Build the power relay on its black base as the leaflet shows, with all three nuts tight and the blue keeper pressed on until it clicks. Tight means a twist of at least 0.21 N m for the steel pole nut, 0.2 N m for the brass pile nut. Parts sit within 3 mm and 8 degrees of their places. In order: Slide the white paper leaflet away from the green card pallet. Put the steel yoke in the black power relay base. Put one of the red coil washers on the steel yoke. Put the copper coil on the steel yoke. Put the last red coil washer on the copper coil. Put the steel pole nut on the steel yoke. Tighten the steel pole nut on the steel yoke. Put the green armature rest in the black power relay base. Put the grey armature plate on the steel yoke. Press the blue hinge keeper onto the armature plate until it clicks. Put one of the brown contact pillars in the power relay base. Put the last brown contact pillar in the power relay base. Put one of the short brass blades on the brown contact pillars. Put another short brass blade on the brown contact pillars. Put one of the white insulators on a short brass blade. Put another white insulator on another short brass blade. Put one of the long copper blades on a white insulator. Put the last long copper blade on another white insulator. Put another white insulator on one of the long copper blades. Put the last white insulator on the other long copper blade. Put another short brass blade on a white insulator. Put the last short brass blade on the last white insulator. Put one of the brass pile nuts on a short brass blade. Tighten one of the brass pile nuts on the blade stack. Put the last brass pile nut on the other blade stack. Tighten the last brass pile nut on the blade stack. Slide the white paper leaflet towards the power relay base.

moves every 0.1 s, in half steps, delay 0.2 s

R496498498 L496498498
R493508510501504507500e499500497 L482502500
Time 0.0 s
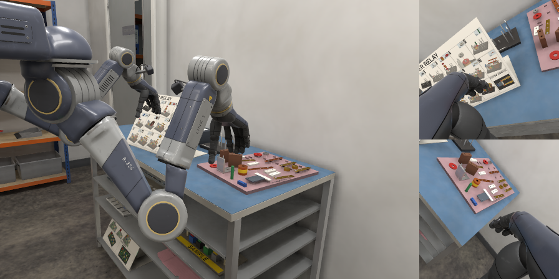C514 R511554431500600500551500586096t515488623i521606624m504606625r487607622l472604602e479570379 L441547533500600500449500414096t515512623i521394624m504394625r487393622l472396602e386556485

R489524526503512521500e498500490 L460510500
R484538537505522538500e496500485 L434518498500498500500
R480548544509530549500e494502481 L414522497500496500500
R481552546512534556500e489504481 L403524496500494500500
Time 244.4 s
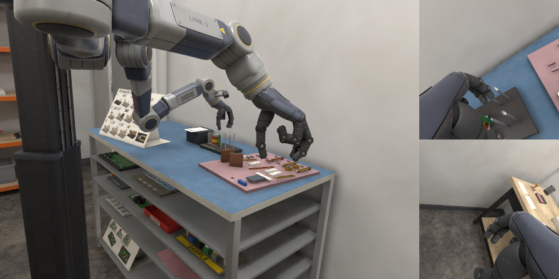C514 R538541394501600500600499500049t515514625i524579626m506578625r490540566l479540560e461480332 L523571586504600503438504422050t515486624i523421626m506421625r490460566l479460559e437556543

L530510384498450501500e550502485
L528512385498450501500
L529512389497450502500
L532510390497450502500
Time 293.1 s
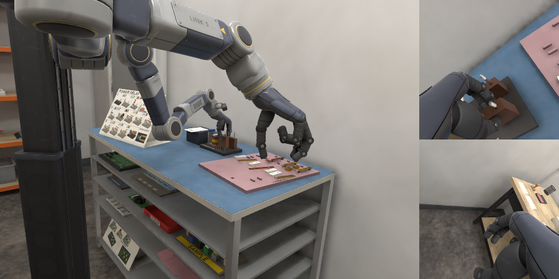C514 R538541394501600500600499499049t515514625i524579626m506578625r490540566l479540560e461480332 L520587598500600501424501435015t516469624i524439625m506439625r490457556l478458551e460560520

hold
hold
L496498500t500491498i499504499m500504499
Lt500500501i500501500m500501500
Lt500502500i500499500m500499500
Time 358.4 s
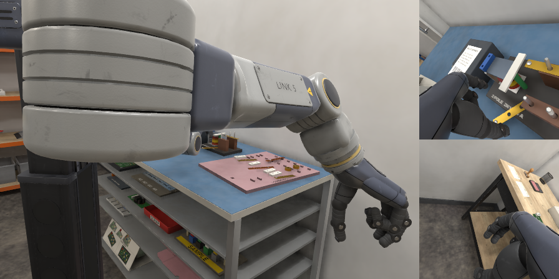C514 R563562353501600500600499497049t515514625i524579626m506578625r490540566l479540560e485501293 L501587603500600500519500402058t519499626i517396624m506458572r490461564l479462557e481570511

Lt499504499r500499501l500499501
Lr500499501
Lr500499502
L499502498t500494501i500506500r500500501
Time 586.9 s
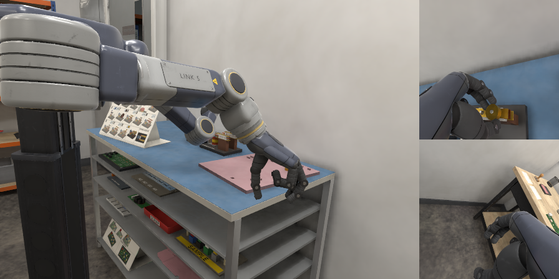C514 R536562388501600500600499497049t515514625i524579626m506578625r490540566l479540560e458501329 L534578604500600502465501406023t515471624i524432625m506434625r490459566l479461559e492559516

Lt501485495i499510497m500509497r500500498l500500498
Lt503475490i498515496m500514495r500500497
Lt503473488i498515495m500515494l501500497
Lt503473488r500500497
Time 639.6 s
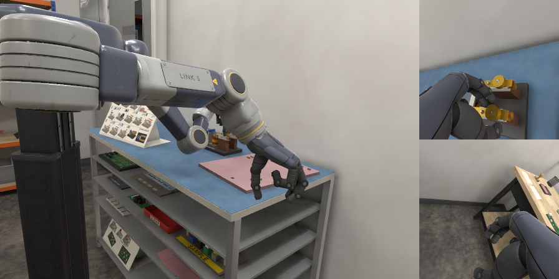C514 R536562388501600500600499497049t515514625i524579626m506578625r490540566l479540560e458501329 L523577595501600501488501401033t515478624i524429625m507429625r490460564l479462557e487566509

hold
L498498501500500500500m499499500l500499501
L499498498500502500500t500496500i500504500m499505500
L499500498500506500500
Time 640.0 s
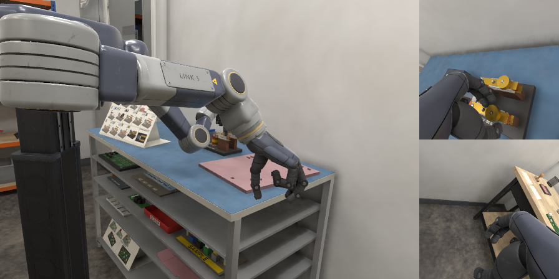C514 R535562388501600500600499497049t515514625i524579626m506578625r490540566l479540560e458501329 L523577595500600502493502400033t515478624i524429625m507429625r490460566l478462559e487565509

L500500500500510500500t500496500m500505500
L498498501500516500500t500496500i500504500m500504500
L497498499499532498500i500504500
L497500499497566499500t499497500m500501499
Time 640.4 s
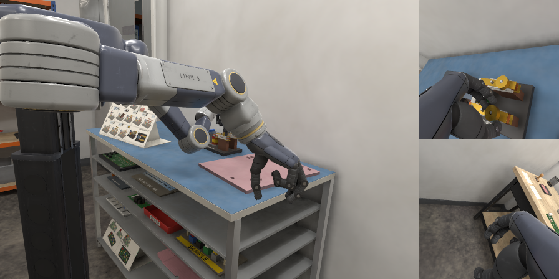C514 R536562388501600500600499497049t515514625i524579626m506578625r490540566l479540560e458501329 L523577595500600502487502401025t516474624i524433625m506434626r490460566l478461559e487566509

L496500501498596501500t500492498i499502499m500505498
L496500501500608500500t502477492i498509497m500512495r500500497l501500498
L495500503501610497500t504465484i497516494m499518492
L497498502501610497500t503467485r500500497l501499497e504472577
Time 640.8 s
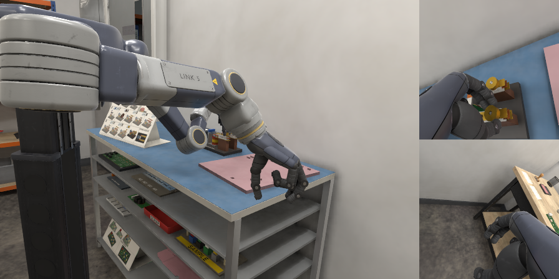C514 R536562388501600500600499497049t515514625i524579626m506578625r490540566l479540560e458501329 L523578594500600501436500423021t516471624i524436625m506435625r490460566l478461559e484567516

L498498504499612498500t501467485i498516494r500500497
L499498506499612498500t499470487r500500497l501500498
L497496507499600498500t496474489i499512496m501514494l500500498
L497496507499558498500t493477491i498509497m501512495r500500497l500500498
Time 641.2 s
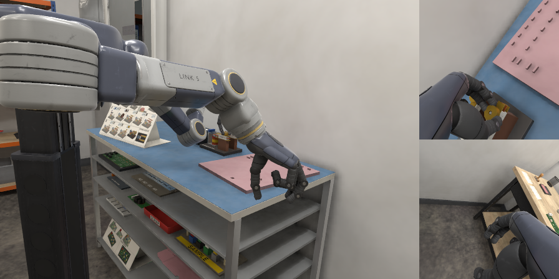C514 R535562388501600500600499497049t515514625i524579626m506578625r490540566l479540560e458501329 L523578594500600500400500498014t521467623i523439624m504438624r490460562l479460556e484560534

L499496506499518498500t492481493i498507498m501510496l500500498
Lt491484495i498505499m501509497r500499497l500499498
L499496506t490488496i499504499m501507497l500499498
L498500501500500500500t490490497i499503499m501506498r500499498l500499498
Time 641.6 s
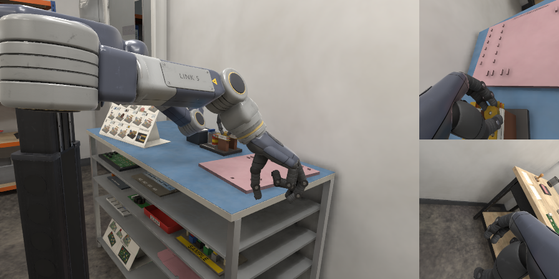C514 R535562388501600500600499497049t515514625i524579626m506578625r490540566l479540560e458501329 L522578594501600499406501534015t521468623i524438624m505437625r490460559l479460554e483556541

Lr500499498
Lt494488496l500499499
Lt497488496r499499499
Lt498490497i500502500m500506498
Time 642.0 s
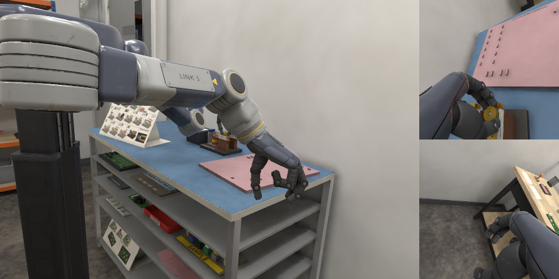C514 R535562388501600500600499497049t515514625i524579626m506578625r490540566l479540560e458501329 L522578594502600499406502535018t515470624i523439624m507436626r490458557l478459551e483557540

L501500504500494500500t499496499i500501500m500503499r500499500
L500498507500482500500t500501500i500499500m500499500r501500500l500501500
L499500506501446502500t499502500i500498500m500498500
L499500503501406502500t499503500i500497500m500497500r500501500
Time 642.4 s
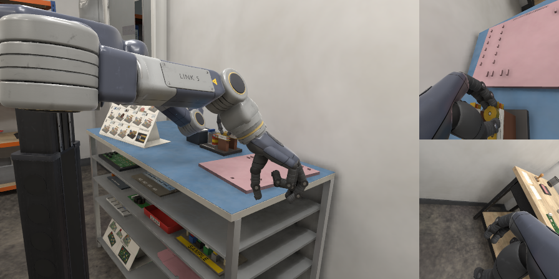C514 R535562388501600500600499497049t515514625i524579626m506578625r490540566l479540560e458501329 L522577594502600499404502529020t515471624i524438625m507435626r490458556l478458551e483557540

L499500498500386500500t500504500i500497500m500496500
L498498497500384500500t500506500i500494500m500495500r500501502l500500503e503536408
L499498496500384500500t501504500i500495500r500501506l501501503
L501498497500384500500i500496500r500501505l501502506
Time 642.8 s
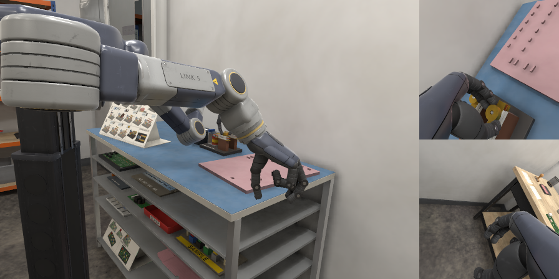C514 R536562388501600499600499497049t515514625i524579626m506578625r490540566l479540560e458501329 L523578595501600500412501452029t515475624i524433625m507431626r490459557l478459551e483566522

L500500500501384502500l500501504
L502500499501388502500r500500502l500500503
L503498501501428502500r500500502l500500502
L500496500501474502500
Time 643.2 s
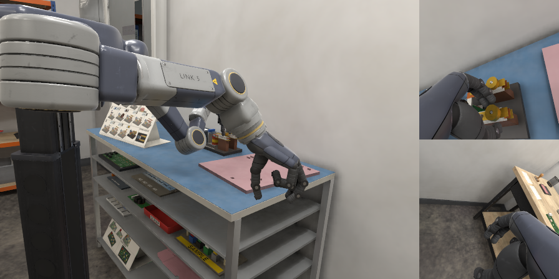C514 R536562388501600500600499497049t515514625i524579626m506578625r490540566l479540560e458501329 L523578595501600501471501404034t515478624i524429625m507429626r491460562l478461557e486567510

Lr500500502l501500502
Lr500500502
Lt500497500i500502500m500505499r500500503
L500500500500504500500t500496500i500504500m500506499
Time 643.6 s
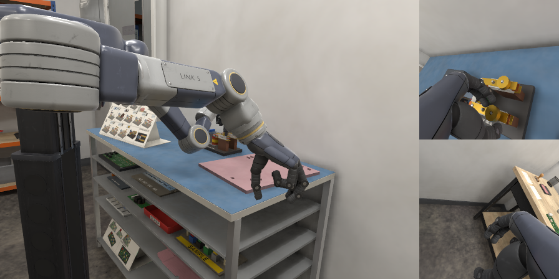C514 R536562388501600500600499497049t515514625i524579626m506578625r490540566l479540560e458501329 L523577595501600502492502400034t515478624i524429625m507429626r491460564l479461559e487566509

L500500500500508500500t500496500
L497500499500516500500t500496500i500504500m500505500
L496498501500528500500t500497500i500504500m499500500
L496500501498558501500t500497500i500504500
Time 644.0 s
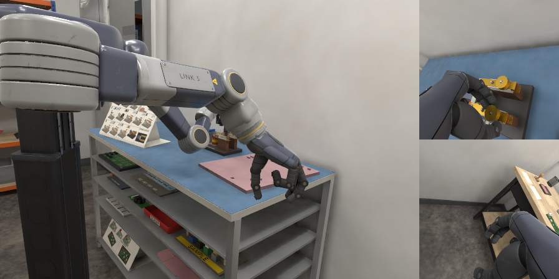C514 R536562388501600500600499497049t515514625i524579626m506578625r490540566l479540560e458501329 L523577594500600502487502401026t515474624i524433625m507433625r491460566l479460559e486566509

L496500501498590501500t500499500i499500500m500502499
L496498501499606498500t501484495i499506498m500510497r499500498l500500499
L494498502499610498500t503469487i498514495m499517493r500500497l500500497
L498500501499612498500t504463482i498520492m499520491
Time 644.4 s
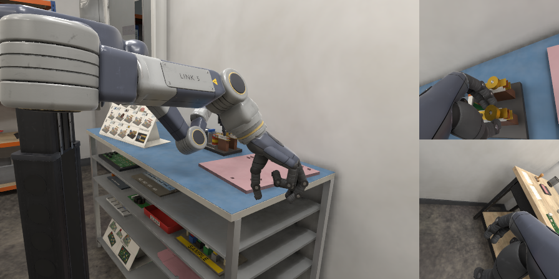C514 R536562388501600500600499497049t515514625i524579626m506578625r490540566l479540560e458501329 L523577594500600501439500420022t515472624i523435625m506434625r491460566l479460559e484568516

L498498501501612497500t503466484i497519493m499518492r500500497e504464582
L498498501501612497500r500500497l501499498
L498498501499606498500t501470487i497515495m500516493l501499498
L498498501499568498500t500474489i498513495m501513494r500500497l501499498
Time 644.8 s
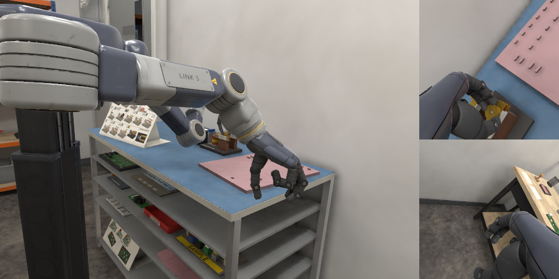C514 R535562388501600500600499497049t515514625i524579626m506578625r490540566l479540560e458501329 L522578595501600500400501493016t517468623i524437624m505437624r490460563l479460557e484561533

L498498501499524498500t499478492i499511497m501511496r500500497l500500498
L499498498500504500500t498483494i498509497m501509496l500500498
Lt497486495i498507498m501507497r500499497l500500498
Lt496492498i499504499m501505498l500500498
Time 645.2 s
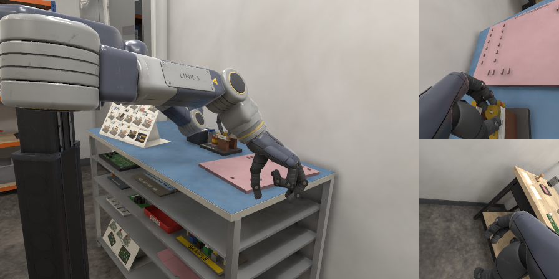C514 R536562388501600500600499497049t515514625i524579626m506578625r490540566l479540560e458501329 L522577595502600499406502534016t517468623i524436625m505437625r491460559l479459554e483557541

L497498499t497494498m501504498l500499498
Lt497491498i499505499m500505498r499499499
L496496501t499489497m500506498
Lt499488496i498506498r499499499
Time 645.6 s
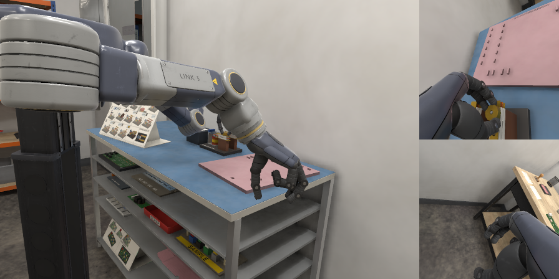C514 R536562388501600500600499497049t515514625i524579626m506578625r490540566l479540560e458501329 L522577595501600500406501534019t515470624i524436625m506436625r491459557l479459551e483557541

Lm500507497r500499499
Lt500487496i498507498m500508497r500498499
Lt500484495i498509497m500510496
L497496499500498500500t500491498i499505499m500506498r500499500
L498496501500492500500t500499500i500501500m500501500r500501500
L498498501500468500500t500502500i500498500m500498500
L499498498500426500500t500503500i500497500m500497500
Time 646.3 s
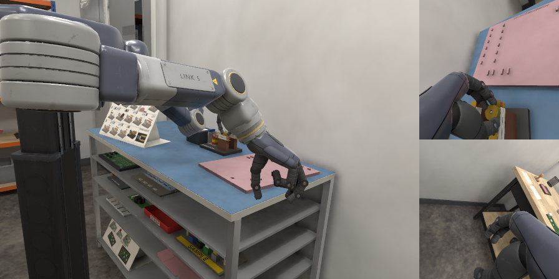C514 R536562388501600500600499497049t515514625i524579626m506578625r490540566l479540560e458501329 L522577595501600499405501531019t515470624i524436625m505436625r490457556l478458551e483557540

L499498498500396500500t500504500i500497500m500496500e508544412
L499498496500386500500t500505500i500496500m500494500r500501502l500501501
L499500496501384502500r500501504l500501504
L499500498501384502500t500503500m501497500r500503505l500501503
